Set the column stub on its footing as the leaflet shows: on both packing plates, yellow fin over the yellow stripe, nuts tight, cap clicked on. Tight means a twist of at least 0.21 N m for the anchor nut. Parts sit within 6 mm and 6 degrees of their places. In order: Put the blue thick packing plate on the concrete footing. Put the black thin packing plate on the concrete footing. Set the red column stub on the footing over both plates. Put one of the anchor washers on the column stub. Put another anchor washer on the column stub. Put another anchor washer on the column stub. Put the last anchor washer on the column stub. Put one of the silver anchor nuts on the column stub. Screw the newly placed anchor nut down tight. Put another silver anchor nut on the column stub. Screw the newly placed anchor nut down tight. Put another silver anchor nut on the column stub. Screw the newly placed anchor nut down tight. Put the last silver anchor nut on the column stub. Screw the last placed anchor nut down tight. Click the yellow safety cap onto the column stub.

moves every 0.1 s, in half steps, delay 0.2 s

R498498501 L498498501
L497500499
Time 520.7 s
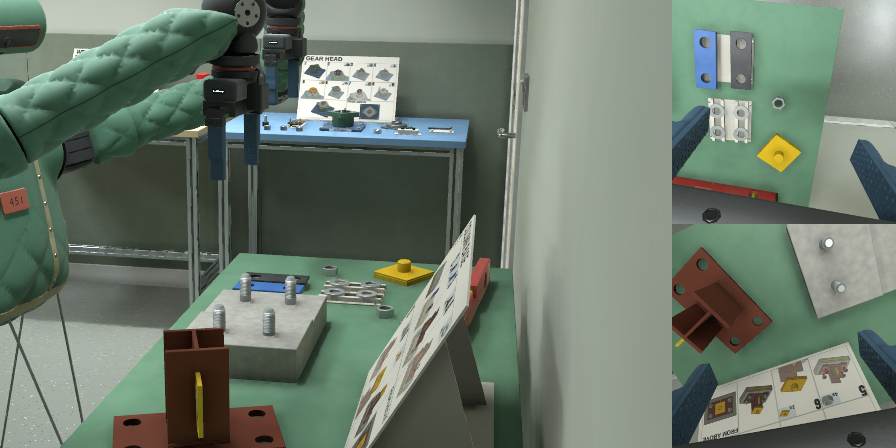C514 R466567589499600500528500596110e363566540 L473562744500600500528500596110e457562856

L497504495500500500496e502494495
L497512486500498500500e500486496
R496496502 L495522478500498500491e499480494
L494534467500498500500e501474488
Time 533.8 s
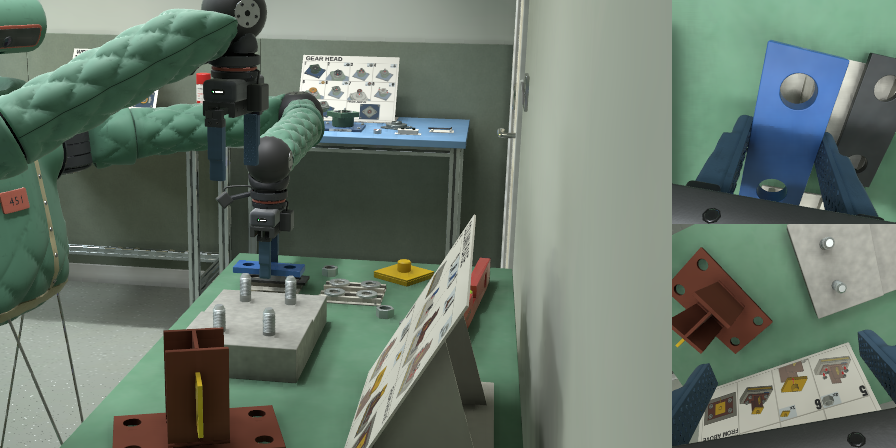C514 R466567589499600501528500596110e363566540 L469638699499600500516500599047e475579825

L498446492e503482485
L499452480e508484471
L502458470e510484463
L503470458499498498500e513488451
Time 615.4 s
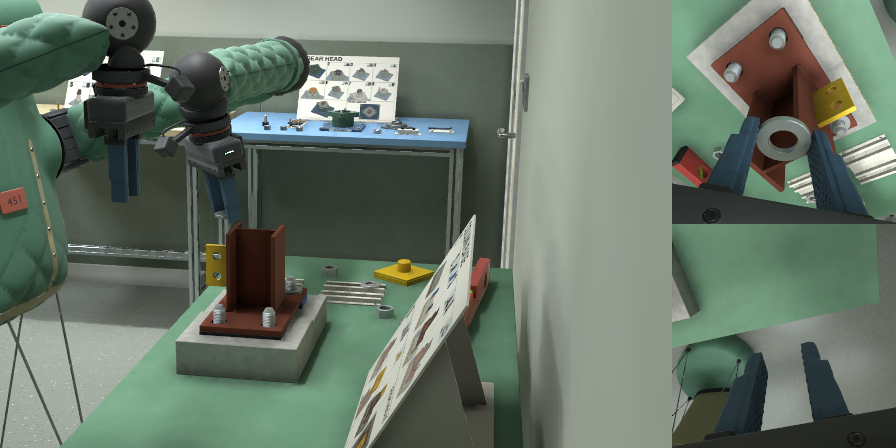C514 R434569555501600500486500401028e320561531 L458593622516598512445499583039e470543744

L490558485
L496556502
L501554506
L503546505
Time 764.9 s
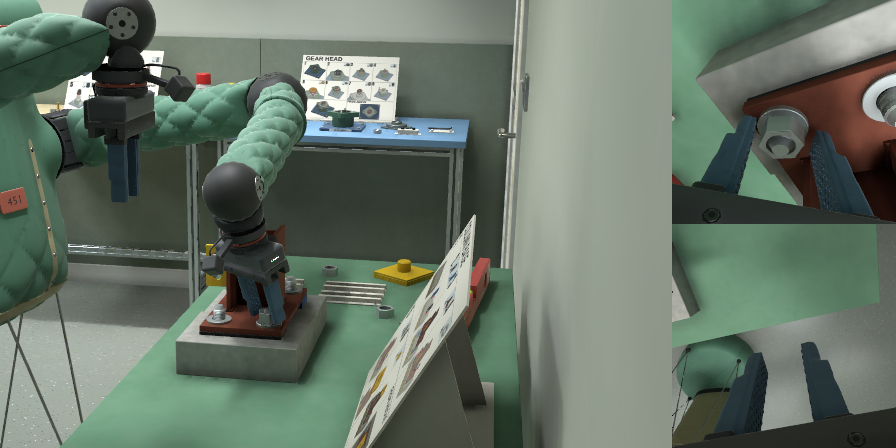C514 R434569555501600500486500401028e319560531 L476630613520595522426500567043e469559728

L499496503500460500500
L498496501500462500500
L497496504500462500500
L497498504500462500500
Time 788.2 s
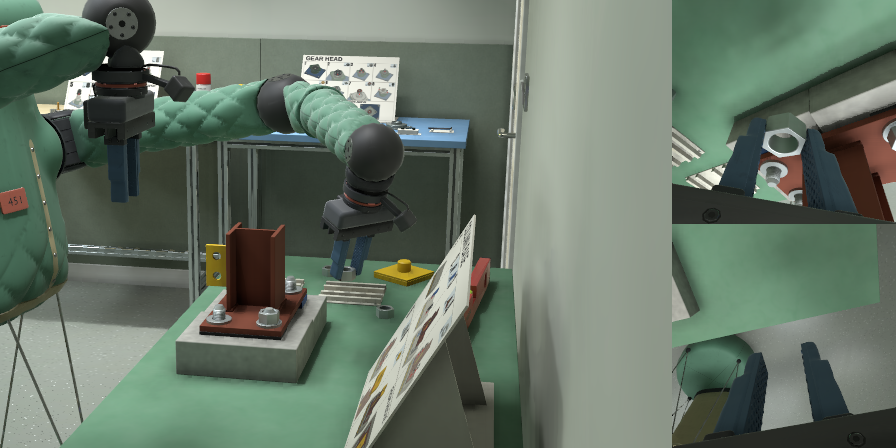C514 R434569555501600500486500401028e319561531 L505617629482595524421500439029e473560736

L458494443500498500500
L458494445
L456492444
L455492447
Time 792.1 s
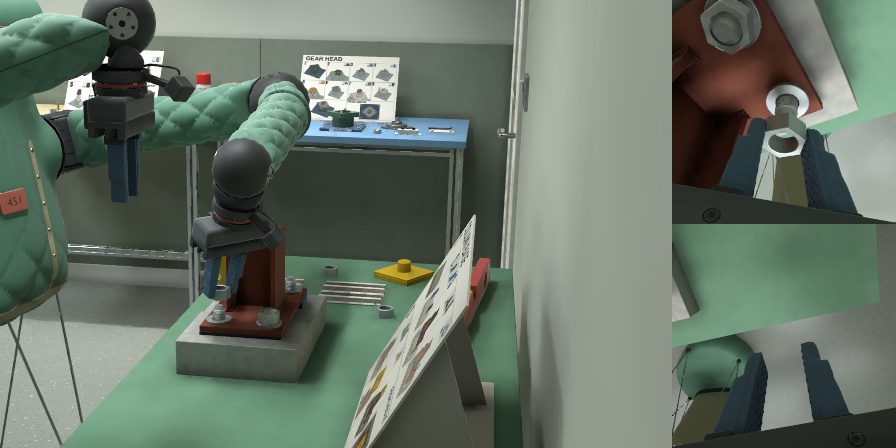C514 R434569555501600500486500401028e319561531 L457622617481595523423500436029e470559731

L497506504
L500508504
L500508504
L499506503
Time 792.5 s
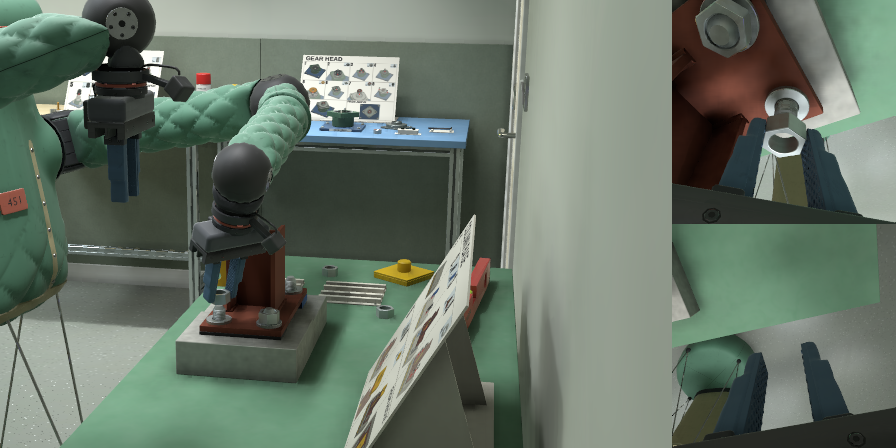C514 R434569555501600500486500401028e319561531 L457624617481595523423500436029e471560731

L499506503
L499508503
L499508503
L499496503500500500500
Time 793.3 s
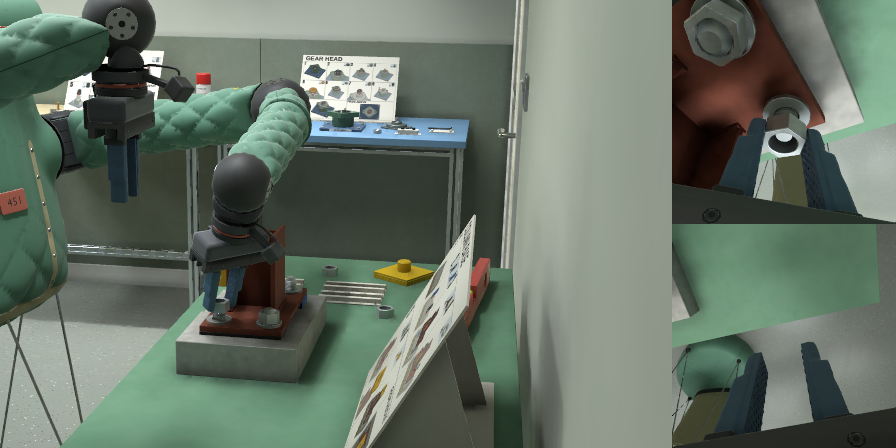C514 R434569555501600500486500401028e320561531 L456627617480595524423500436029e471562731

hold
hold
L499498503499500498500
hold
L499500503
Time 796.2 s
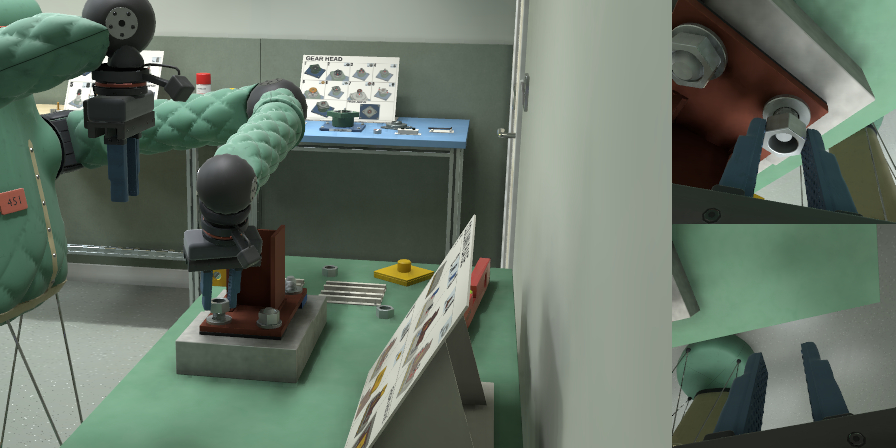C514 R434569555501600500486500401028e320561531 L456627617491595529405500470029e470562727

L500498500499540498500
L500498500500540500500
L500498500500540500500
L498498501499542498500
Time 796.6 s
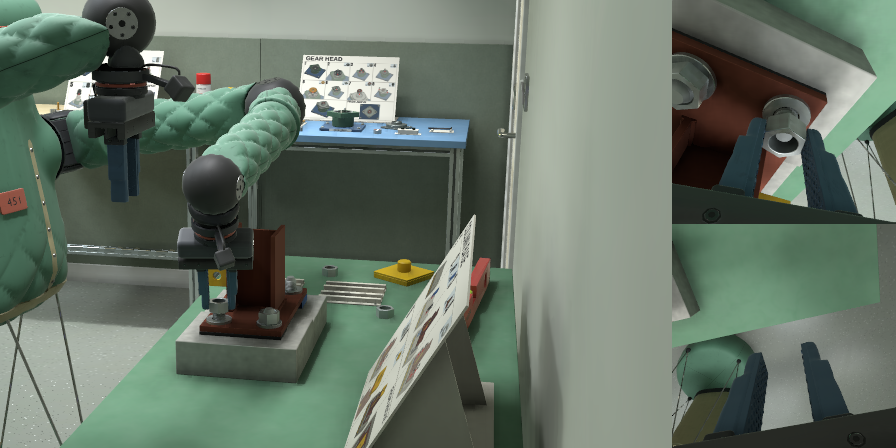C514 R434569555501600500486500401028e320561531 L456627617500595531400500499029e469561726

L498500501499542498500
L499500503500540500500
L499500503500540500500
L499500503500540500500
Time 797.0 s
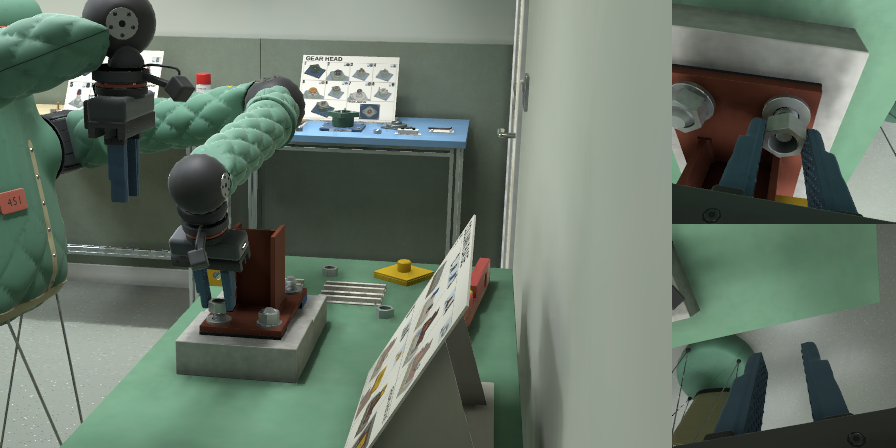C514 R434569555501600500486500401028e320561531 L456627617509595529404500529029e469560726

L499500503500542500500
L499500503500540500500
L499500503500540500500
L497500504500540500500
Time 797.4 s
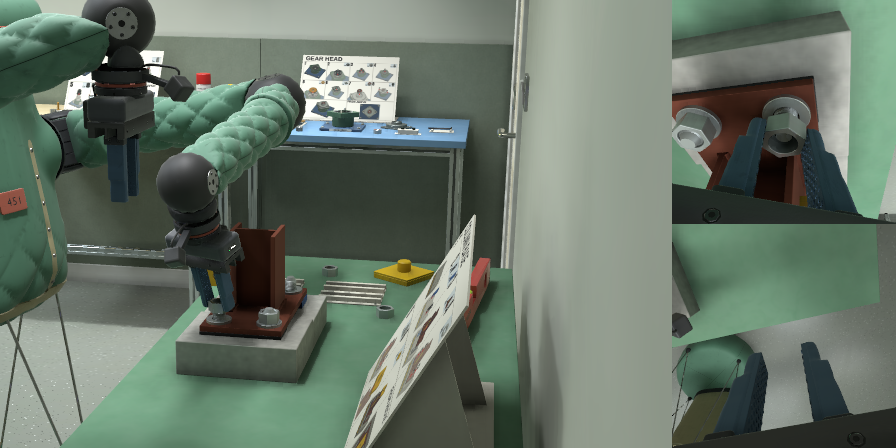C514 R434569555501600500486500401028e320561531 L456627617517595525417500556029e469560727

L497500504500540500500
L496500502500542500500
L496500502500540500500
L496500502500540500500
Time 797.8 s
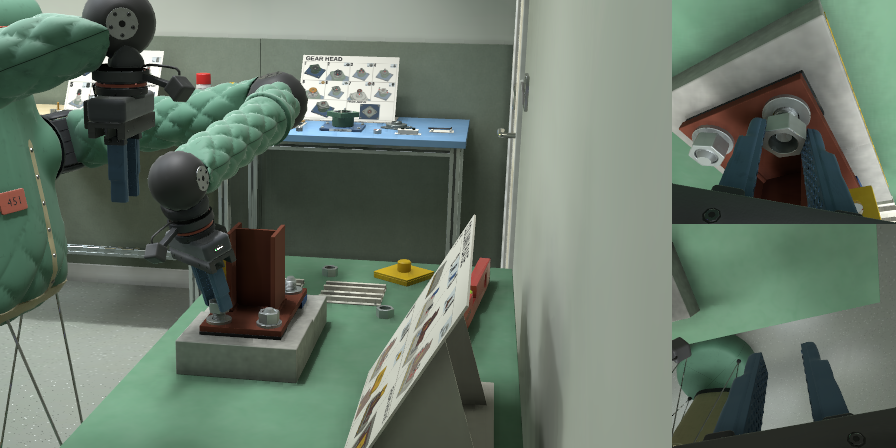C514 R434569555501600500486500401028e320561531 L456627616524595519437500577029e470559729

L496500502500540500500
L497498504500542500500
L497500504500542500500
L497500504500538500500
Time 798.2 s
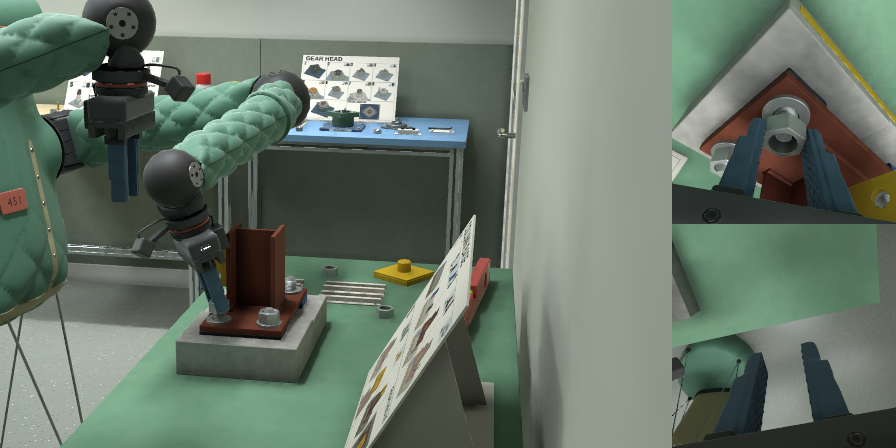C514 R434569555501600500486500401028e320561531 L456627616529595510466500594029e471558733

L497500504500524500500
hold
hold
L499496503
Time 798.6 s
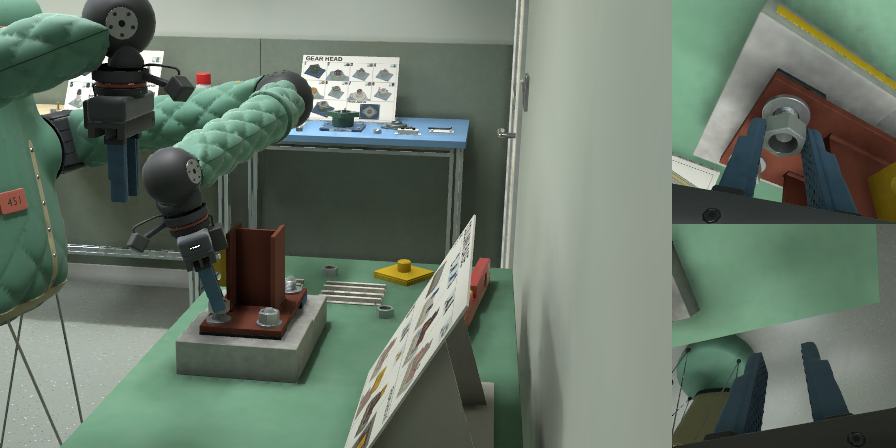C514 R434569555501600500486500401028e320561531 L456627616530595505483500599029e472559736

hold
hold
hold
L499496503500500500514
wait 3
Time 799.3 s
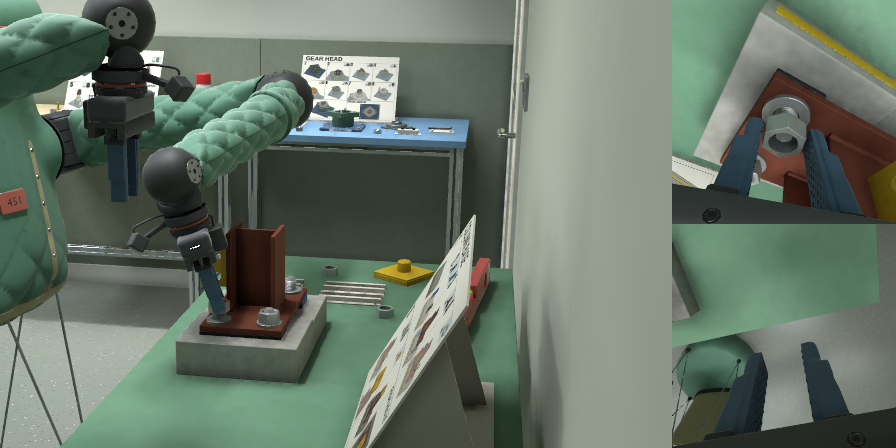C514 R434569555501600500486500401028e320561531 L456627616530595505483500599043e472559736

hold
L497498504499486498500
L496500505499470498500
L496500502500462500500
L498498501500460500500
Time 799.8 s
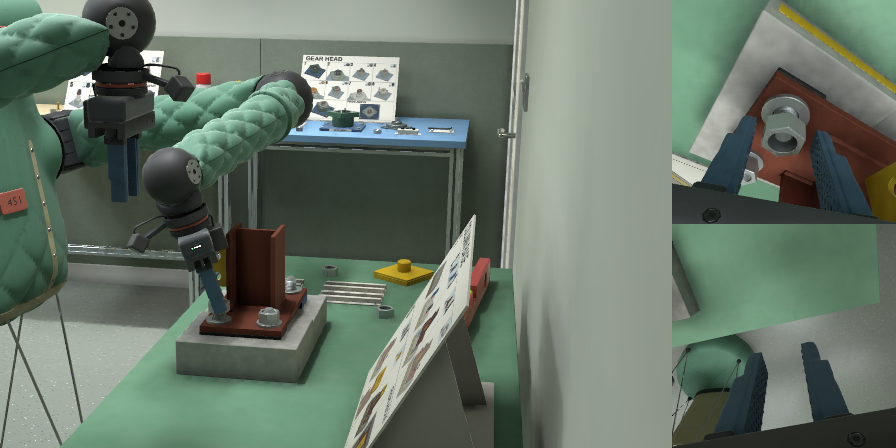C514 R434569555501600500486500401028e320561531 L456627617530595507476501597043e472558735

L499498503500460500500
L497496504500460500500
L497496504500460500500
L499496503500462500500
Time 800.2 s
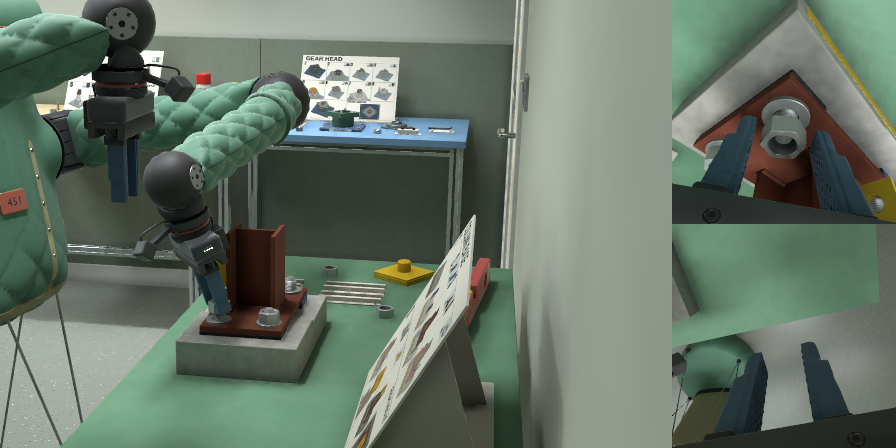C514 R434569555501600500486500401028e320561531 L456627616527595516449500586043e471559731

L499498503500460500500
L499496503498460501500
L497496504500460500500
L499496503500460500500
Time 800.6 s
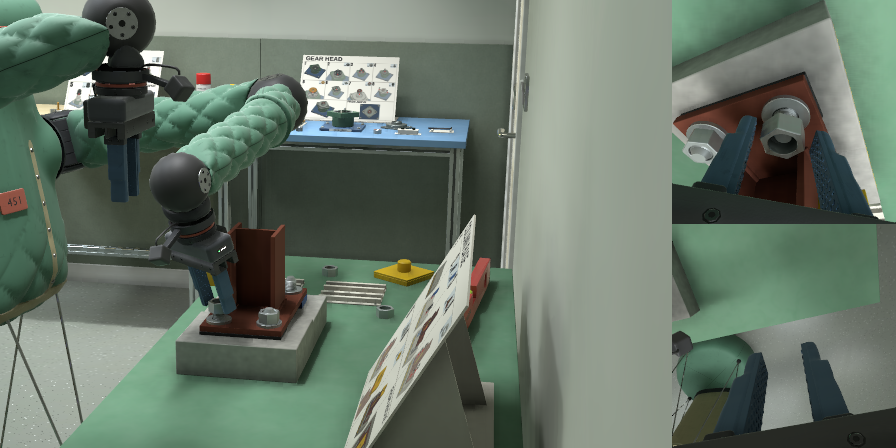C514 R434569555501600500486500401028e320561531 L456627617521595523426500567043e470560728

L498496501500462500500e492504479
L499496503500462500500e486480480
L497496504499460498500e484474481
L496496502497460499500
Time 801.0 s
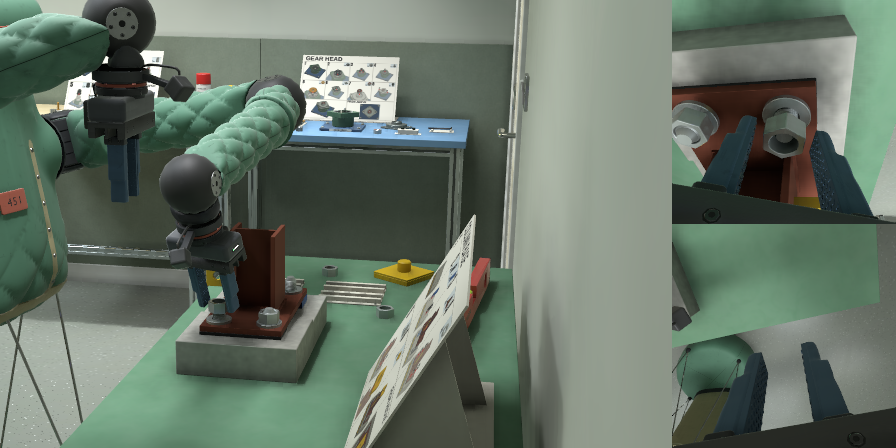C514 R434569555501600500486500401028e320561531 L456627617513595528410500543043e469560727

L498496501498460501500
L499496503500460500500
L499498503500460500500
L499498503500460500500
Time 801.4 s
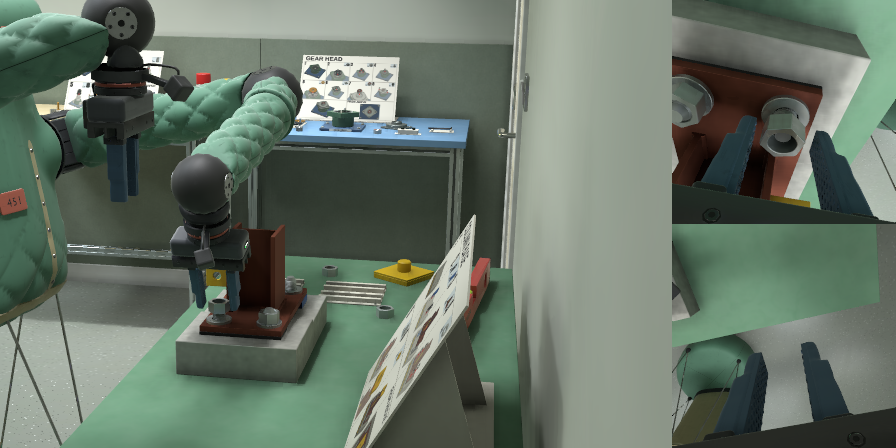C514 R434569555501600500486500401028e320561531 L456627617505595530401500514043e467556726

L497496504500460500500
L497496504500462500500
L499496503498462501500
L499496503498460501500
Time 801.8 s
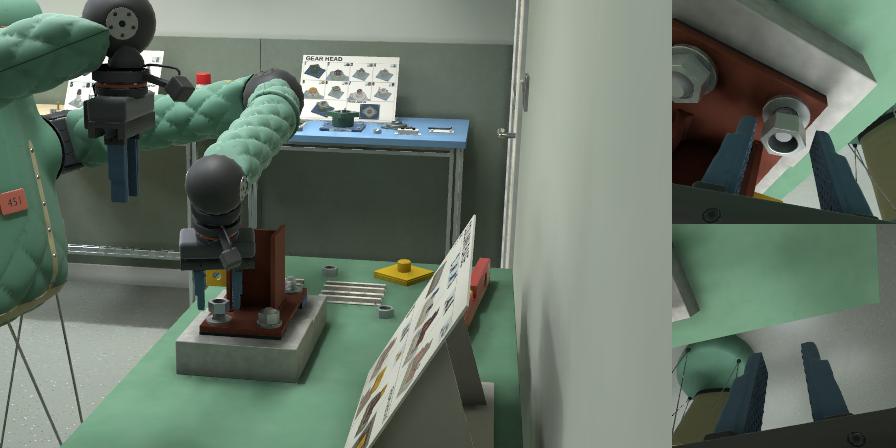C514 R434569555501600500486500401028e320561531 L456627617495595530402501480043e468557726

L499498503500460500500
L499498503500460500500
L499496503500460500500e501506497
L499496503500462500500
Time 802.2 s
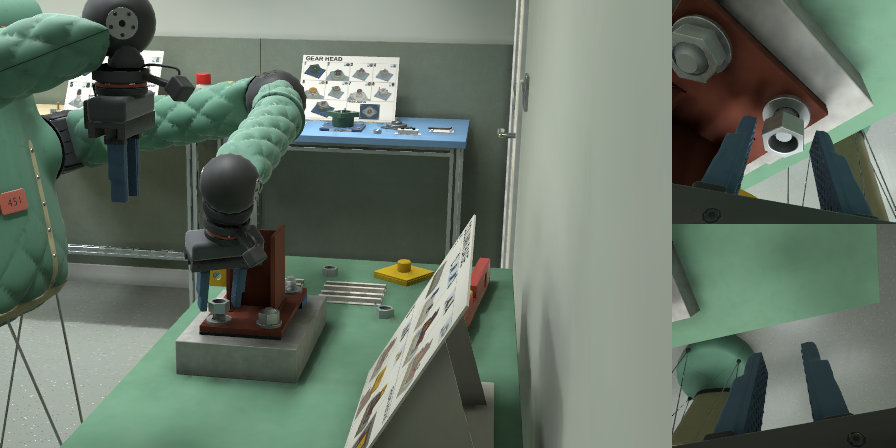C514 R434569555501600500486500401028e320561531 L456627617487595527410500456043e469558728

L498496501500474500500
hold
hold
hold
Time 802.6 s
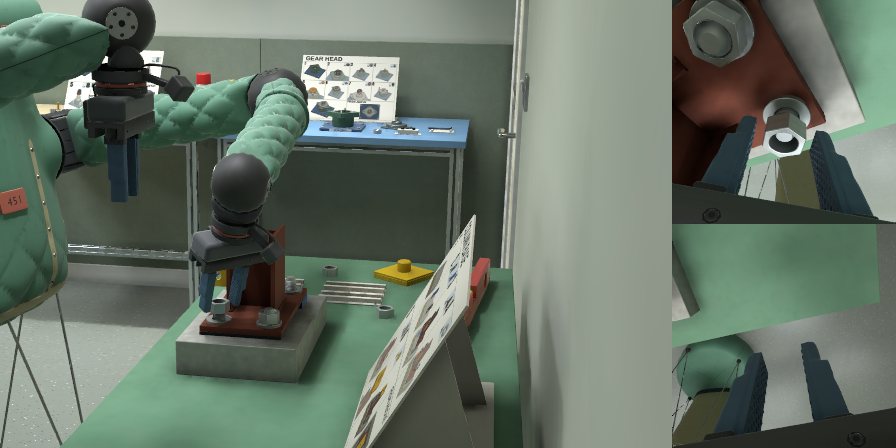C514 R434569555501600500486500401028e319561531 L456627617481595524423500436043e470557730

L497498504498496501496
L496498506498494501500
hold
L497496504499500498496
L499496503499500498496
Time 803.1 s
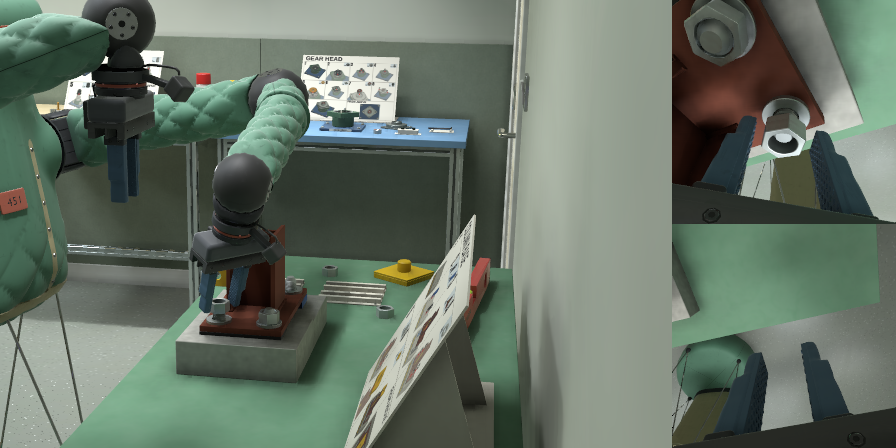C514 R434569555501600500486500401028e319561531 L456627617480595523425500434039e470557731

L499496503500500500496
L499498503500500500496
L497498504500500500496
L497496504500500500496
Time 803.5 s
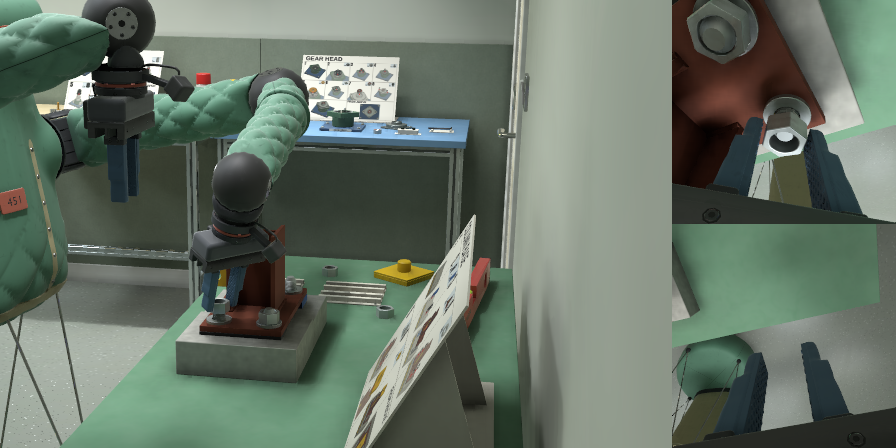C514 R434569555501600500486500401028e319561531 L456627617480595522425500434033e470557731

hold
L499496503500500500496
hold
hold
L499496503500516500500
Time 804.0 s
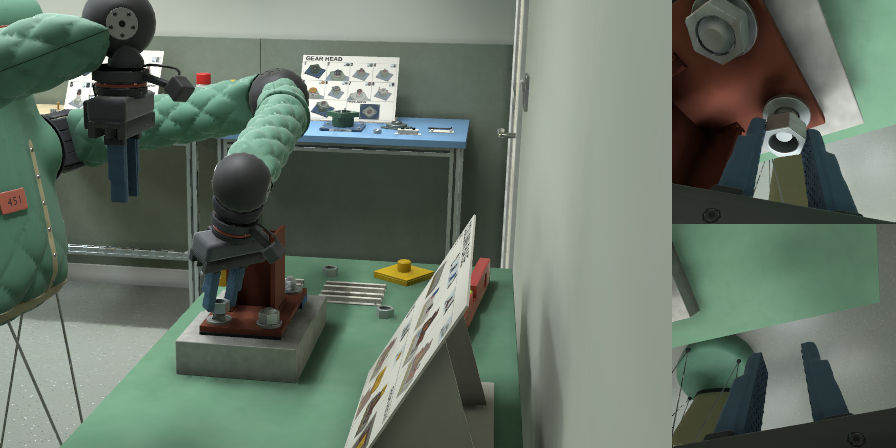C514 R434569555501600500486500401028e319561531 L456627617480595523425500434029e470557731

L499498503500534500500
L499496503500540500500
L497496504500540500500
L497496504500540500500
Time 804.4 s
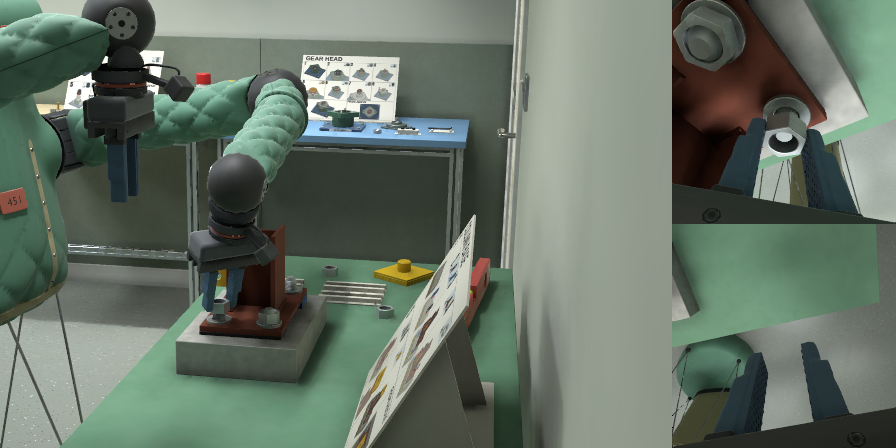C514 R434569555501600500486500401028e319561531 L456627617484595525415500447029e470557730

L497496504500538500500
L499498503500538500500
L499498503502540499500
L499498503502540499500
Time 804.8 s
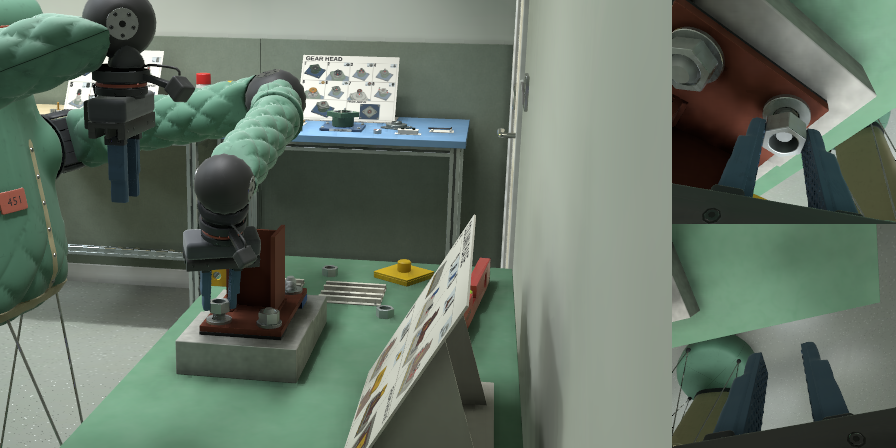C514 R434569555501600500486500401028e320561531 L456627617492595529403500474029e469557728

L499498503500540500500
L499498503500540500500
L498498505500538500500
L497498504500538500500
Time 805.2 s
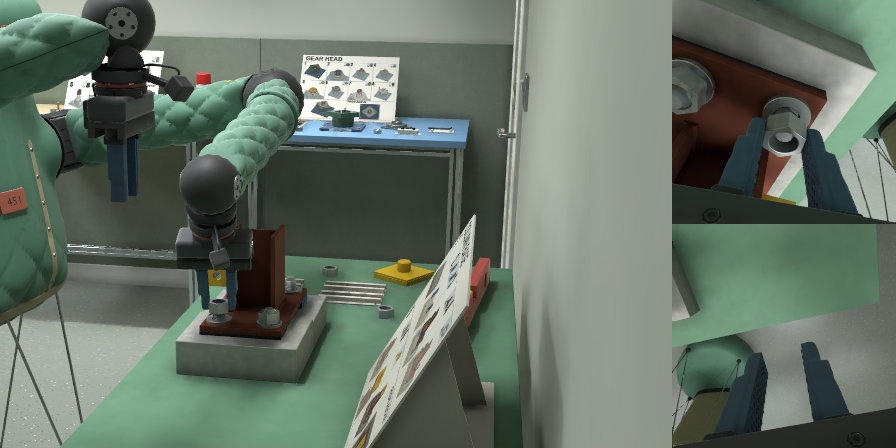C514 R434569555501600500486500401028e320561531 L456627617502595530400500505029e468557726

L497498504500540500500
L499498503500540500500
L499498503500540500500
L499498503500538500500e496500493
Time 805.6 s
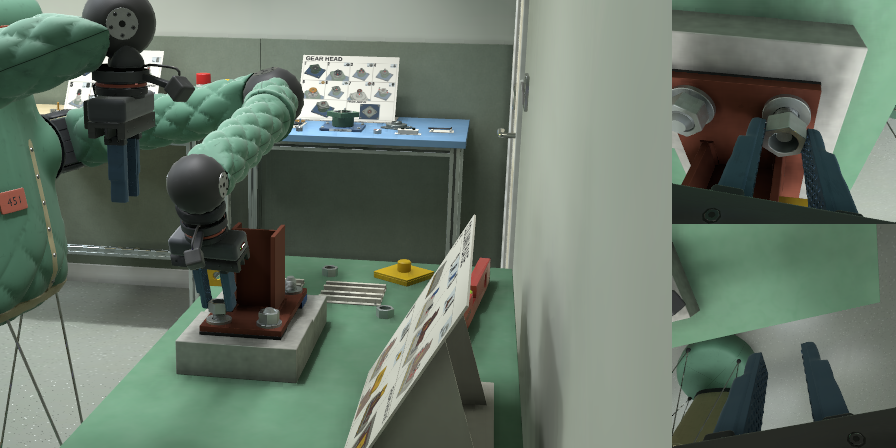C514 R434569555501600500486500401028e320561531 L456627617511595528406500534029e468556726

L499498503500538500500
L499498503500540500500
L499498503500540500500
L499500503500540500500
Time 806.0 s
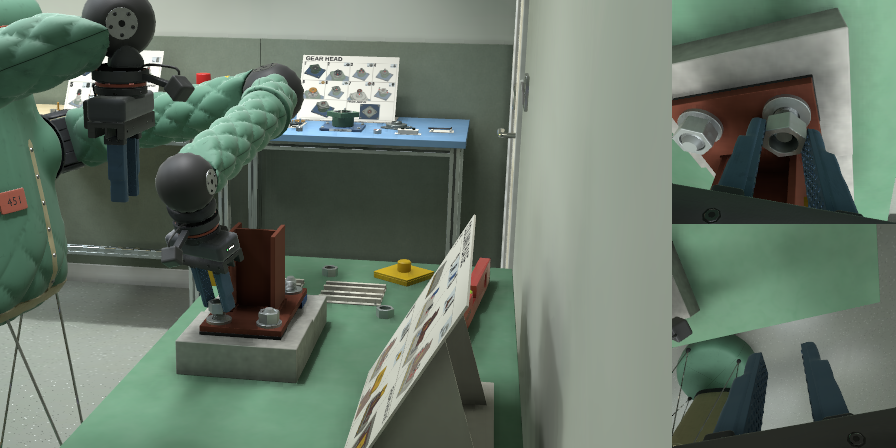C514 R434569555501600500486500401028e320561531 L456627617519595524420500560029e468555727

L499500503500540500500
L497500504502540499500
L497500504502538499500
L497500504500538500500
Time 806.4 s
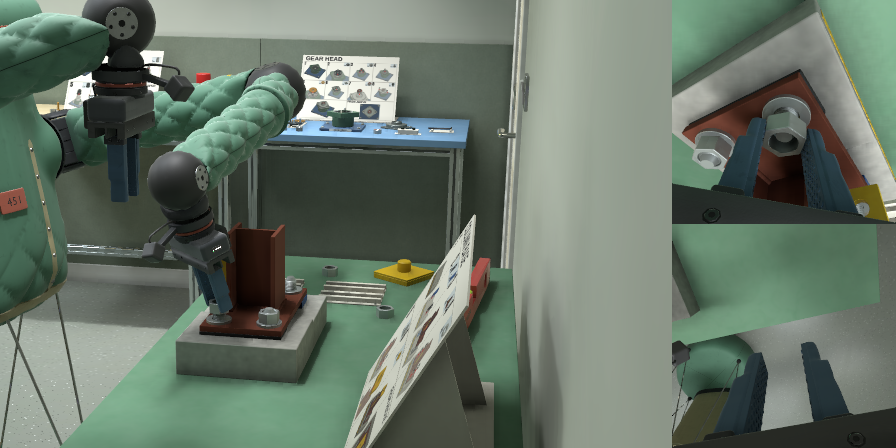C514 R434569555501600500486500401028e320561531 L456627617525595518441501581029e469554730

L497500504500540500500
L499500503500540500500
L498500501500538500500
L498500501500522500500
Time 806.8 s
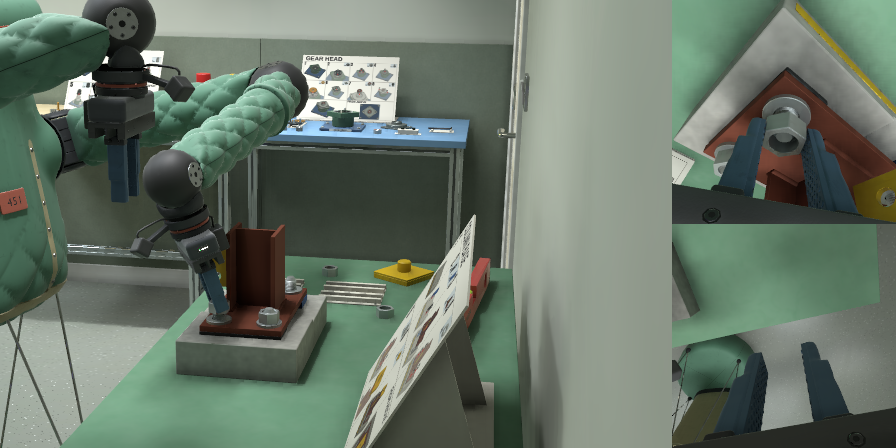C514 R434569555501600500486500401028e320561531 L456627616530595510467501594029e470554733

L496500502500508500500
hold
hold
L499496503500500500500
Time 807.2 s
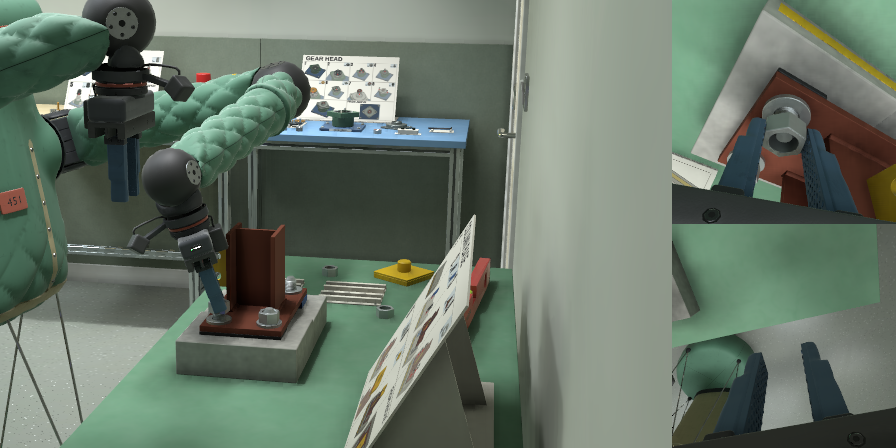C514 R434569555501600500486500401028e320561531 L456627616531595505481500598029e471554735

hold
hold
hold
L499496503500500500514
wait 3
L496498502500498500500
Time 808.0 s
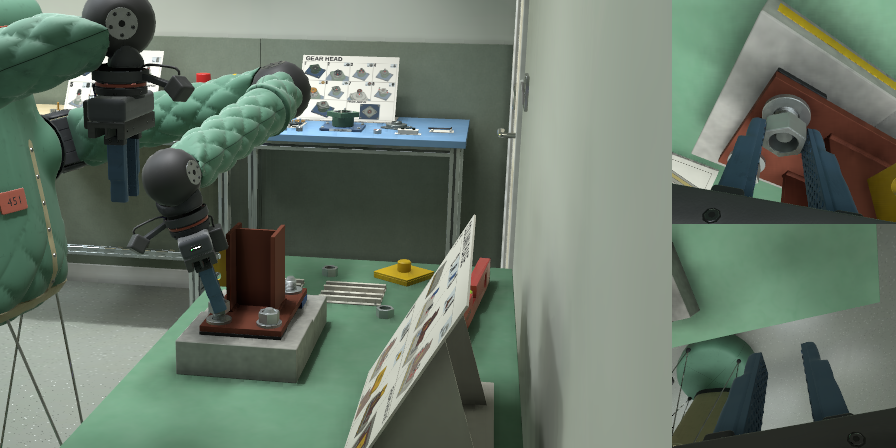C514 R434569555501600500486500401028e320561531 L456627616531595505482500598036e471554735

L496498502500486500500
L497500504500470500500
L497500504500462500500
L496498502500460500500
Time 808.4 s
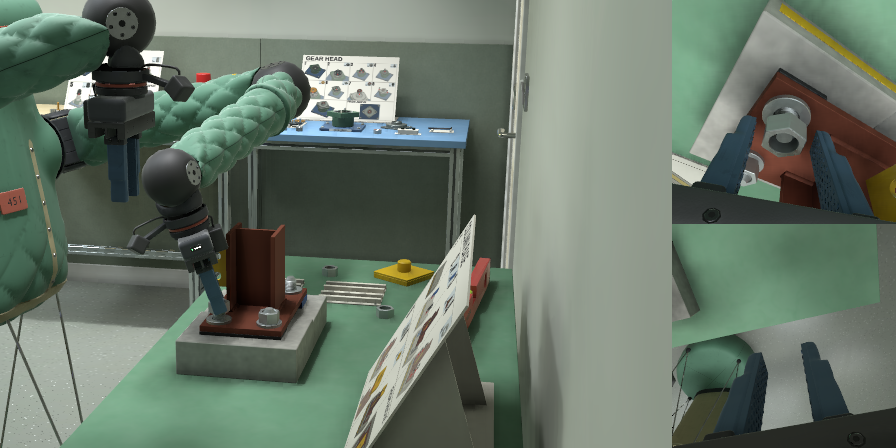C514 R434569555501600500486500401028e320561531 L456627616531595507477500597043e471554735

L497496504500458500500
L500496504498460501500
L500496504500460500500
L497498504500460500500
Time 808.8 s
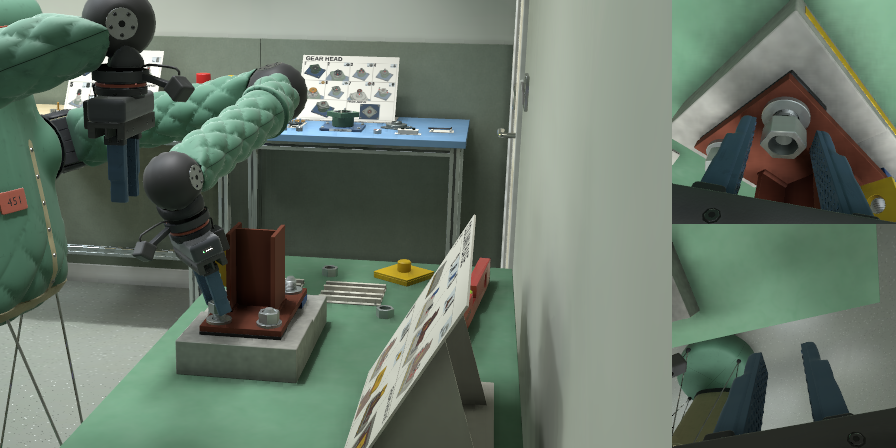C514 R434569555501600500486500401028e320561531 L456628616527595516450500587043e469555731

L496498502500462500500
L499496503500462500500
L499496503499460498500
L499496503499460498500
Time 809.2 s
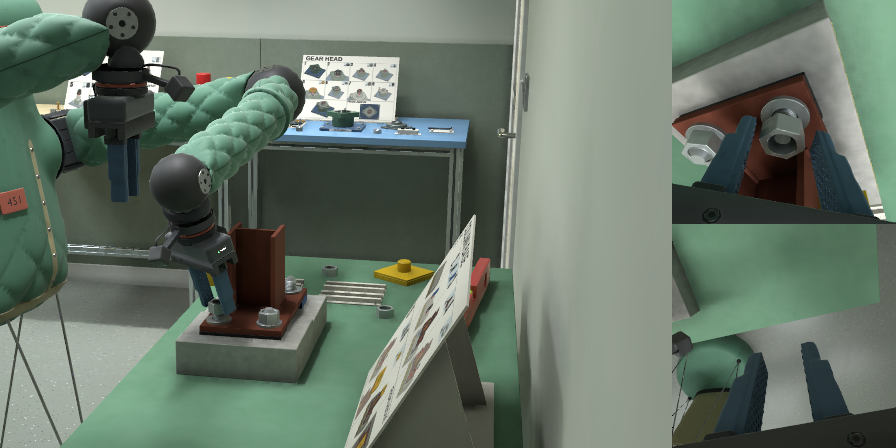C514 R434569555501600500486500401028e320561531 L456628617521595523427500568043e468556728

L497496504498462501500
L499498503498462501500
L499498503500460500500
L499498503500460500500
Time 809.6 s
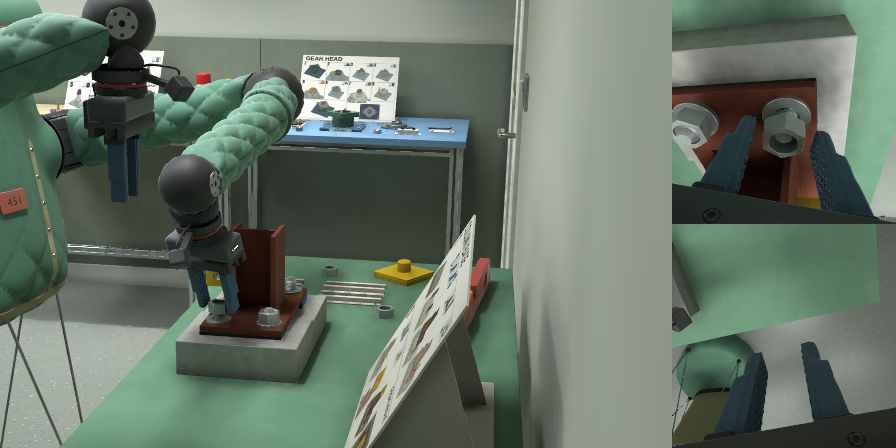C514 R434569555501600500486500401028e320561531 L456627617514595527410501543043e468556727

L497496504500460500500
L497496504500462500500
L496496502500460500500
L496498502500460500500
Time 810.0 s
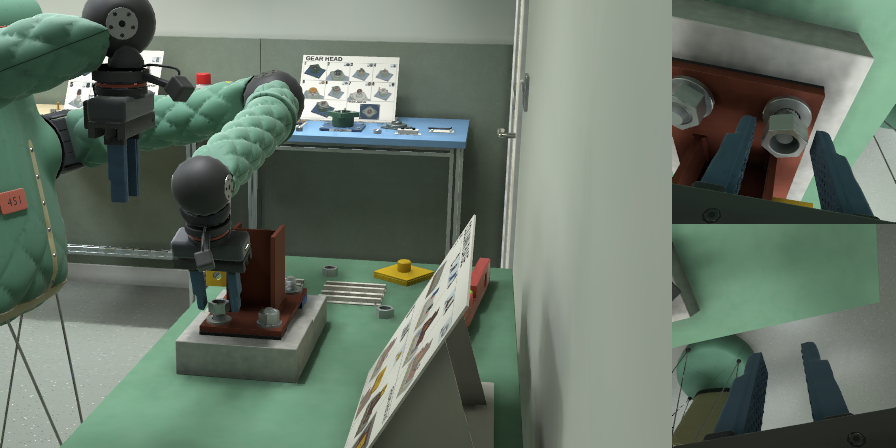C514 R434569555501600500486500401028e320561531 L456627617505595530401500515043e468558726

L499498503498462501500e497506490
L499496503498462501500
L499494503500460500500
L497496504500460500500
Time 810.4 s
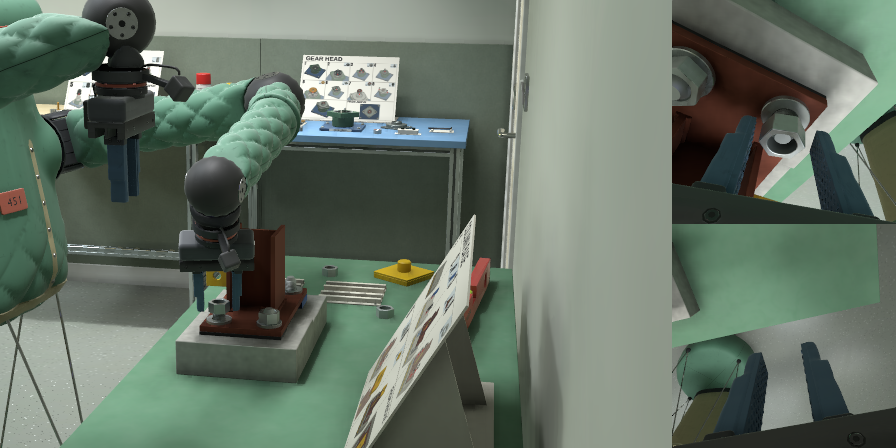C514 R434569555501600500486500401028e320561531 L456628617496595530401500485043e468558726

L499496503500460500500
L499496503500460500500
L499496503500462500500
L497496504498462501500
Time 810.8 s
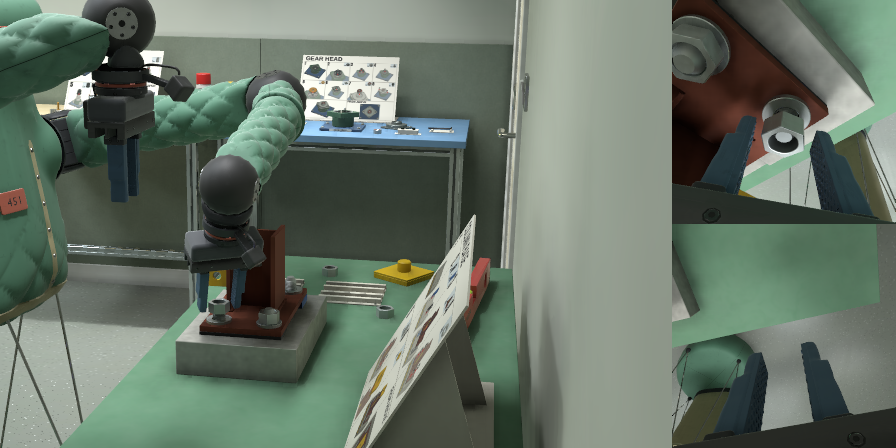C514 R434569555501600500486500401028e320561531 L456627617487595528410500456043e469558728

L497496504498474501500
hold
L498498501499498498500
hold
